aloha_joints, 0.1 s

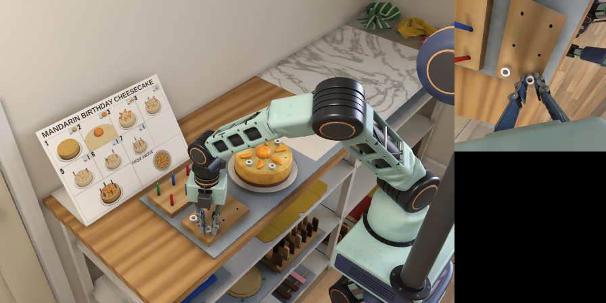R joints -69 38 -43 106 34 49 65, 412 283 55, 0 0 -100, -82 -57 0, 18. Torso joints 380. Base. Camera -165 855 1016, 51 -57 -65, -74 -67 1
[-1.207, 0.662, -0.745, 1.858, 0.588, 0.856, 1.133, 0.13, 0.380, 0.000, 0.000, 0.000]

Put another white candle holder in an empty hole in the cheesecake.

[-1.211, 0.655, -0.750, 1.857, 0.581, 0.864, 1.138, 0.06, 0.380, 0.000, 0.000, 0.000]
